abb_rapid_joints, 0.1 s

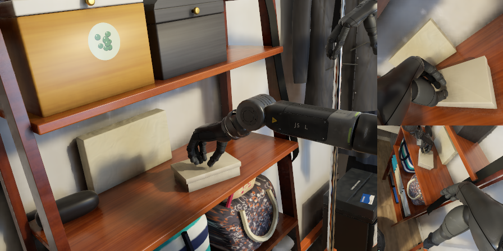R joints 12 142 56 107 -44 88 -126, 257 -159 274, 0 0 -100, 100 0 0, 96, tips 15 -12 123, 21 106 124, 4 106 125, -13 107 122, -28 104 102. L joints 115 13 -106 56 109 -38 3, 690 -13 66, 25 -17 -95, -73 61 -30, 8, tips 15 -35 125, 21 -58 125, 4 -58 125, -13 -59 122, -28 -61 109. Torso joints 256. Camera 698 806 466, 3 -94 -34, -99 0 -11
T_ROB_R: MoveAbsJ [12.2,142.2,56.3,107.2,-44.4,87.9,-125.8], vmax, fine, tool0;
T_ROB_R: g_MoveTo 96.0;
T_ROB_R: Set_thumb [14.9,-11.9,123.1];
T_ROB_R: Set_index [21.1,105.6,124.2];
T_ROB_R: Set_middle [3.9,106.2,125.3];
T_ROB_R: Set_ring [-12.6,106.7,121.6];
T_ROB_R: Set_little [-28.2,104.3,102.2];
T_ROB_L: MoveAbsJ [115.5,13.2,-105.9,56.4,109.4,-38.2,2.6], vmax, fine, tool0;
T_ROB_L: g_MoveTo 8.1;
T_ROB_L: Set_thumb [14.8,-35.0,124.8];
T_ROB_L: Set_index [21.0,-58.2,125.3];
T_ROB_L: Set_middle [4.3,-58.1,124.7];
T_ROB_L: Set_ring [-12.6,-59.0,121.7];
T_ROB_L: Set_little [-28.0,-60.6,109.2];
Set_torso [256.5];

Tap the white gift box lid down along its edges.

T_ROB_R: MoveAbsJ [12.2,142.3,56.3,107.1,-44.5,88.0,-125.8], vmax, fine, tool0;
T_ROB_L: MoveAbsJ [115.1,13.8,-106.0,58.0,109.2,-38.6,3.2], vmax, fine, tool0;
T_ROB_L: g_MoveTo 7.5;
T_ROB_L: Set_thumb [14.6,-35.8,124.5];
T_ROB_L: Set_index [21.0,-58.3,125.3];
T_ROB_L: Set_middle [4.4,-58.2,124.7];
T_ROB_L: Set_ring [-12.6,-58.9,121.7];
